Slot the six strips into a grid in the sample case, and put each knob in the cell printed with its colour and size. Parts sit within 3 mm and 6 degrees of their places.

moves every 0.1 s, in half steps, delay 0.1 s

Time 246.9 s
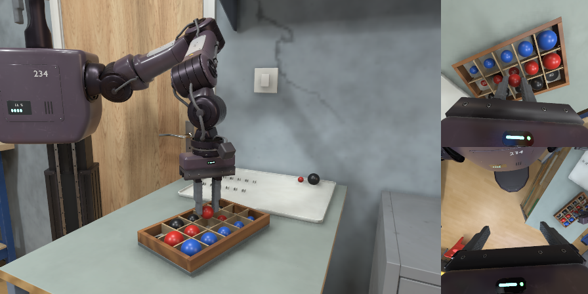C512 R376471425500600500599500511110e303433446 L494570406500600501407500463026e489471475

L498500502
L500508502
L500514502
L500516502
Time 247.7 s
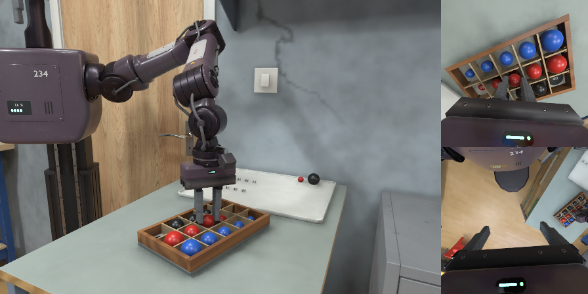C512 R376471425500600500599500511110e303433446 L495575405499600501407500463026e490473473

hold
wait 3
L500498502
hold
hold
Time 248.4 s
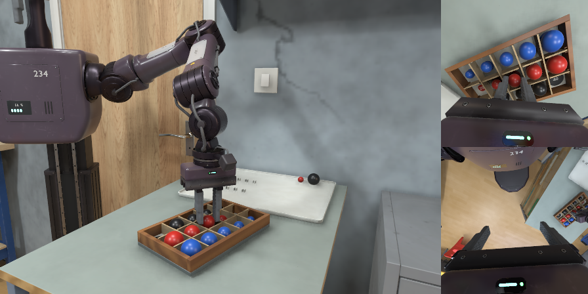C512 R376471425500600500599500511110e303433446 L495576405500600501407500463026e490473473

hold
hold
L496498504500500500515
L496498504500500500505
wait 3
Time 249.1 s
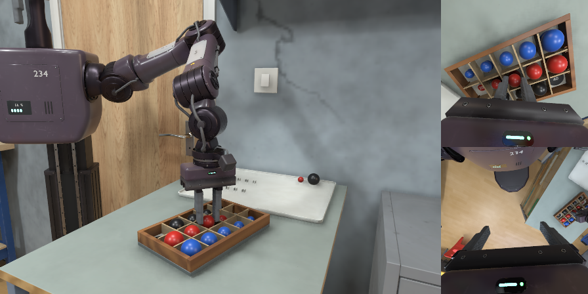C512 R376471425500600500599500511110e303433446 L495576406499600501407500463032e490473473

hold
hold
hold
L500482504
L503468508500500500520
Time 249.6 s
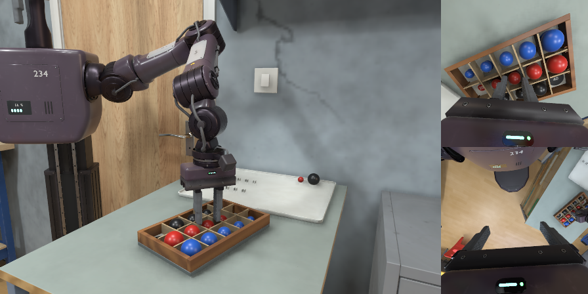C512 R376471424500600500599500511110e303433446 L495574406499600501407500463031e490472473

L516464523502502500500
L531466540504504500500
L550474558506506502500
L563484573508508503500
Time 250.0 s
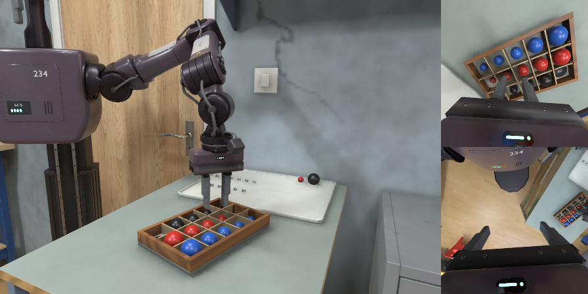C512 R376471425500600500599499511110e303433446 L502567413499600504406500466047e490471480

L567492581508508503500
L569496581508506503500
L569498581508506501500
L569498581508508501500
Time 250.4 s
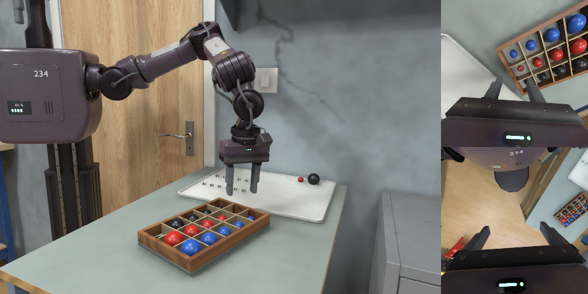C512 R376471425500600500599500511110e303433446 L519567431497600509404500471051e491470488

L569496581508508503500
L573496581508508501500
L573498579508508501500
L571500579508508501500
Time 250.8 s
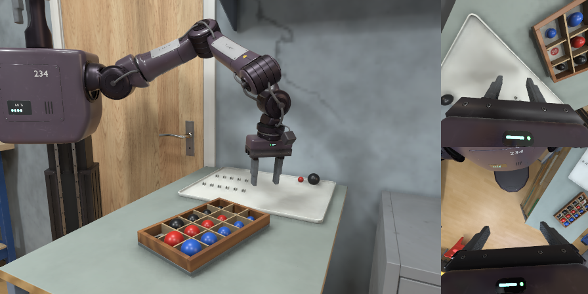C512 R376471425500600500599499511110e303433446 L535567448496599515403499477051e490469489

L571498579508506501500
L573496579508506501500
L573496579508508501500
L571498579508508501500
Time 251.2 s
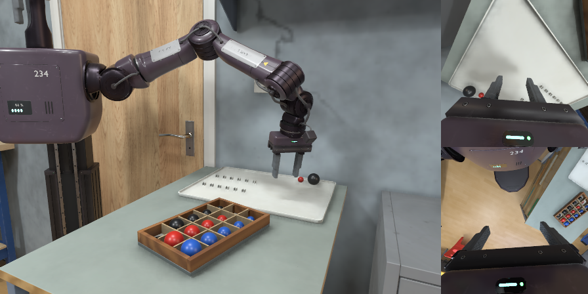C512 R376471425500600500599499511110e303433446 L555567467496597522401499484051e491472483

L571500579508508501500
L569498579508508499500
L565498575506506498500
L559502568506506500500
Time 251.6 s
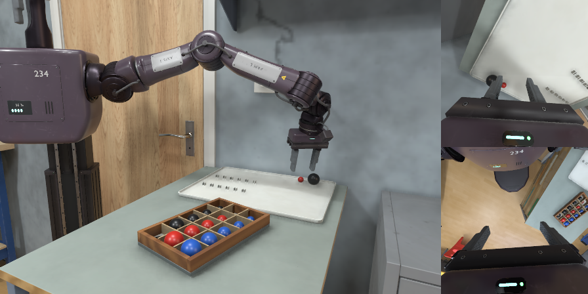C512 R376471424500600500599500511110e303433446 L569567482496596527401499488051e494482476

L548504557506506498500
L537506545504504498500
L524510532502502498500e505530510
L514512523502502498500e503518510
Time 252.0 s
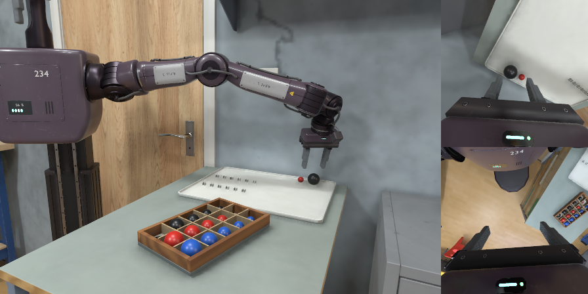C512 R376471425500600500599500511110e303433446 L579569492497595531400500492051e496493476

L507512513e504514504
L500508506
L496504504500500500500
hold
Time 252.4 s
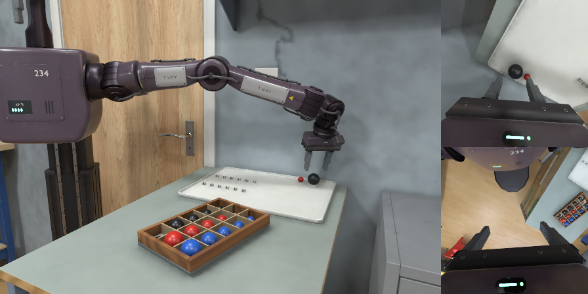C512 R376471425500600500599500511110e303433446 L580571493497595532400500492051e496495477

hold
hold
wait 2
L490498501
hold
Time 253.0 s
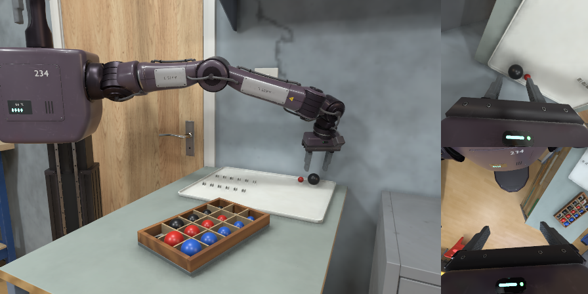C512 R376471425500600500599500511110e303433446 L580571493497595531400500492051e496494477

hold
hold
L496506504
L494516506
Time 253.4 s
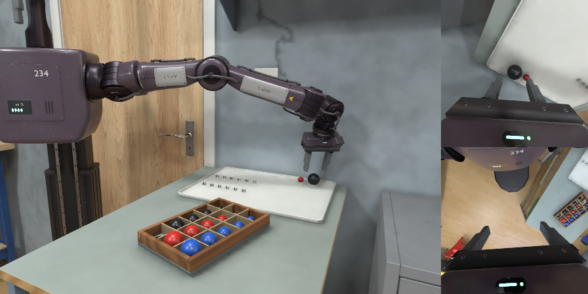C512 R376471425500600500599500511110e303433446 L580572493497595531400500492051e496494477

L494522506
L494522504
L496516502
L496512500e498504504
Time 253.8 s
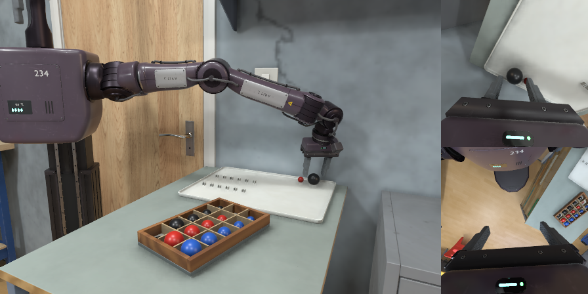C512 R376471425500600500599500511110e303433446 L580577493497595532400500492051e496497477

L494508502e500500502
L494504502
hold
hold
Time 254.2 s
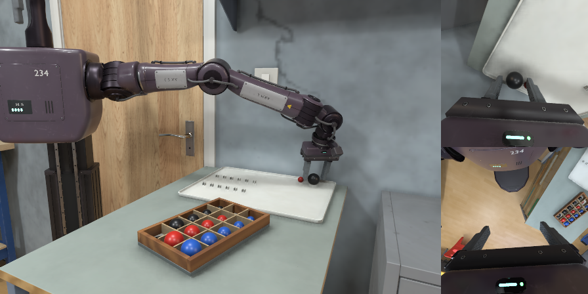C512 R376471425500600500599500511110e303433446 L580579493497595532400500492051e496497477

hold
L494496502500500500460
L494496504500500500460
L494496504500500500460
hold
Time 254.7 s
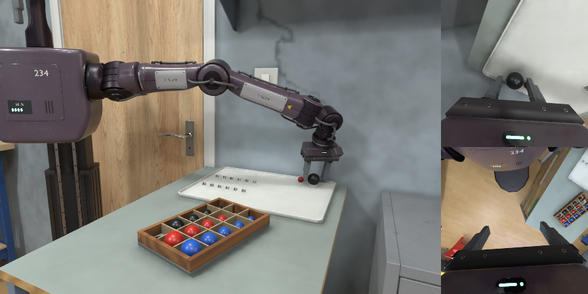C512 R376471425500600500599500511110e303433446 L580579493497595532400500492051e496497478

L494496502
L494496502500500498460
L494496502500500498490
L494496502500500500490
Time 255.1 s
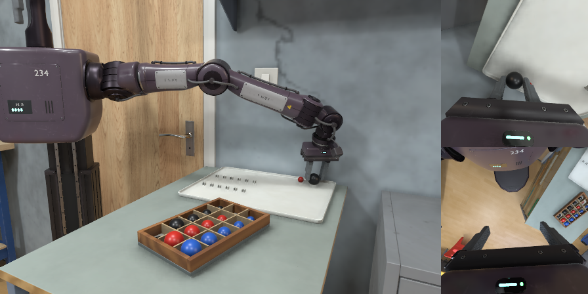C512 R376471425500600500599500511110e303433446 L580579493498595532400500492037e496496477

L494496502500500500490
hold
hold
hold
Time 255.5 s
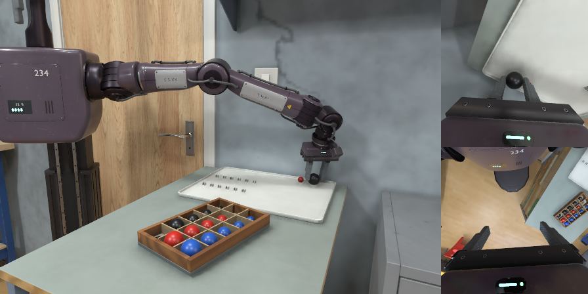C512 R376471425500600500599500511110e303433446 L580579493498595532400500492037e496496477

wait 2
L494482502
L494468502
L488452495
L477444488e489444487
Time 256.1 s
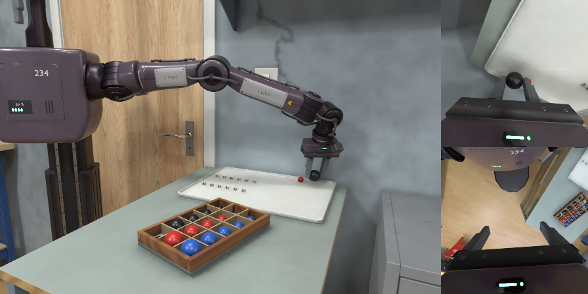C512 R376471425500600500599500511110e303433446 L580573493498595532400500492037e496492477

L456448467e480422477
L435460447500498502500e470416472
L422476436500496502500e468424472
L418490434e468438476
